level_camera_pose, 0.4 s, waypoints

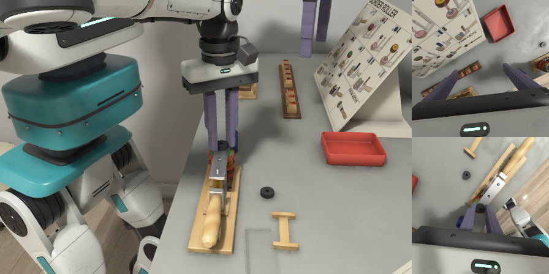R 16 359 603, 0 100 -1, -94 0 -35, 26. L 244 241 838, 0 100 0, -49 0 -87, 128. Base. Camera 1272, -2 50 87, 100 4 0
R504590401500600499406500465026 L561560459500600500451500413128 B500500500

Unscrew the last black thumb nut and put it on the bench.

R504590401500600500476500403022 L561560460 B499500500
